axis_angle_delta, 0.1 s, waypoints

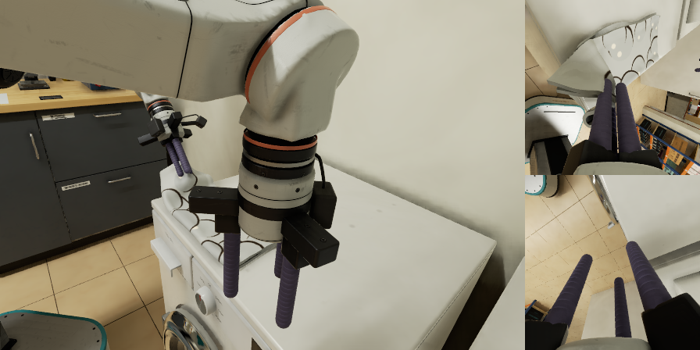R 773 -187 146, -1 0 -100, 43 90 0, 60. L 540 213 83, 50 -49 -72, 51 -50 70, 9. Camera 777 -424 406, -6 90 -44, 99 10 6

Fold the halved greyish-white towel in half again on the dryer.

right position: 0.0 -0.1 0.0; rotation: 0.11 0.59 -0.80 0.6
left position: 0.7 -0.6 1.1; rotation: 0.55 0.76 -0.35 0.3; gripper: 0.7
